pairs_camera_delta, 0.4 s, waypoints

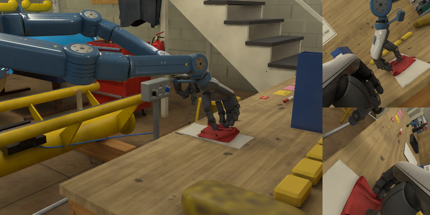R 236 70 1368, 16 98 -6, 69 -7 72, 40, tips 21 36 176, 30 98 178, 6 97 177, -18 98 173, -39 101 155. L 147 -29 1552, 32 94 -5, -65 26 72, 0, tips 30 -63 114, 30 -74 177, 9 -62 106, -14 -57 94, -31 -55 85. Camera 1345, -1 -96 -28

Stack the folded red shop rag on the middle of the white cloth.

R: position x=-2 y=-25 z=-16 rotation rx=+0.2 ry=+0.1 rz=-0.2 grip=-1 thumb thumb_x=+0 thumb_y=-1 thumb_z=+0 index index_x=+0 index_y=+0 index_z=+0 middle middle_x=+0 middle_y=+0 middle_z=+0 ring ring_x=+0 ring_y=-1 ring_z=+1 little little_x=+0 little_y=+0 little_z=+0 | L: position x=+0 y=+0 z=+0 thumb thumb_x=+0 thumb_y=+0 thumb_z=+0 index index_x=+0 index_y=+0 index_z=+0 middle middle_x=+0 middle_y=+0 middle_z=+0 ring ring_x=+0 ring_y=+0 ring_z=+0 little little_x=+0 little_y=+0 little_z=+0
